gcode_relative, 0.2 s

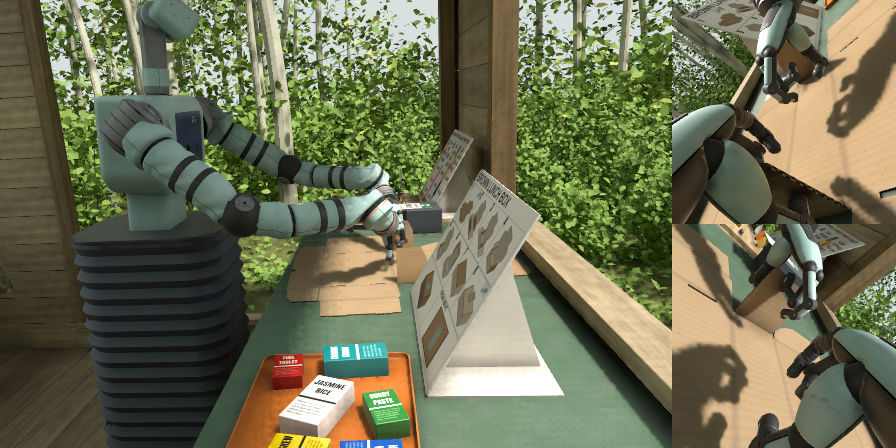R 596 -61 35, 13 24 -96, 45 85 27, 25, tips 14 13 90, 13 66 92, 5 36 62. L 598 61 43, 13 -24 -96, -44 85 -27, 28, tips 12 -12 90, 13 -66 91, 6 -39 54. Base. Camera 555 -1359 434, -8 97 -24, 100 7 -6

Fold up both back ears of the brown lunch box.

T1 G91 G1 X-1.7 Y2.0 Z-16.6 A-2.3 B1.3 C0.1 S24.8
T1 M100 (thumb) -1.2 -0.2 0.0
T2 G91 G1 X-1.5 Y-2.6 Z-15.5 A2.2 B1.2 C0.4 S24.5
T2 M100 (middle) -0.9 0.8 -0.1
